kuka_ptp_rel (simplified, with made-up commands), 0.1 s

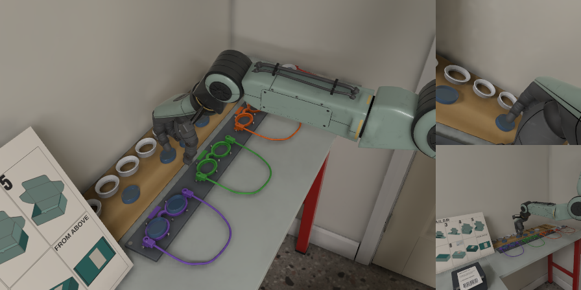R joints -4 5 88 -11 -57 19, 623 19 800, 1 0 -100, 98 -21 1, 24, tips 20 26 149, 20 86 150, 8 52 90, -14 48 80. Torso joints 736. Base. Camera 218 587 1428, 36 -66 -66, -88 -47 0

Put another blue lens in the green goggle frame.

PTP_REL {A1 1.94, A2 0.71, A3 -0.90, A4 1.34, A5 0.38, A6 -2.04}
